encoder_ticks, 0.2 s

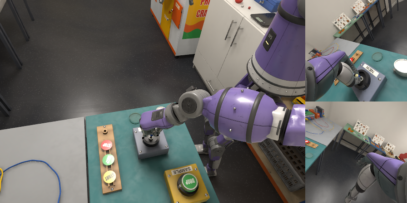R joints 94 49 -66 131 -117 100 -106, 400 -127 341, 0 0 -100, 100 0 0, 96, tips 15 -12 123, 21 106 124, 4 106 125, -13 107 122. L joints 71 68 -88 100 46 -39 46, 475 314 83, 0 0 -100, -99 11 0, 1, tips 15 -34 124, 16 -55 126, 7 -45 62, -11 -43 56. Torso joints 533. Camera 504 661 649, -4 -65 -76, -100 -1 7
3112,2605,1294,3544,720,3181,848,96,15,-12,123,21,106,124,4,106,125,-13,107,122,2856,2819,1048,3190,2576,1606,2577,1,15,-34,124,16,-55,126,7,-45,62,-11,-43,56,533

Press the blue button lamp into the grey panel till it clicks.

3113,2605,1294,3544,720,3182,848,96,15,-12,123,21,106,124,4,106,125,-13,107,122,2855,2816,1045,3181,2586,1614,2564,0,17,-47,120,19,-41,120,7,-45,62,-11,-43,56,533
